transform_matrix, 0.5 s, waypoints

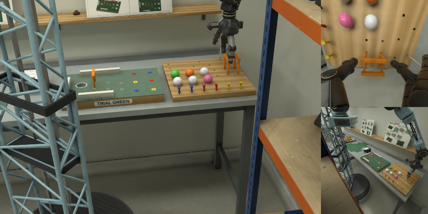R 797 -330 94, 0 0 -100, 77 63 0, 93, tips 0 -60 176, 30 124 157, 0 57 178, -30 124 157. Base. Camera -860 -1033 832, 73 48 -50, 53 -85 -3
matrix: -0.634 0.773 -0.002 0.797 0.773 0.634 0.003 -0.330 0.003 0.001 -1.000 0.094; gripper: 0.093; thumb: 0.000 -0.060 0.176; index: 0.030 0.124 0.157; middle: 0.000 0.057 0.178; ring: -0.030 0.124 0.157
base: 0.000 0.000 0.000

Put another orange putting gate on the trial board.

matrix: -0.634 0.773 0.000 0.797 0.773 0.634 0.002 -0.330 0.002 0.002 -1.000 0.084; gripper: 0.059; thumb: 0.000 -0.043 0.176; middle: 0.000 0.044 0.178
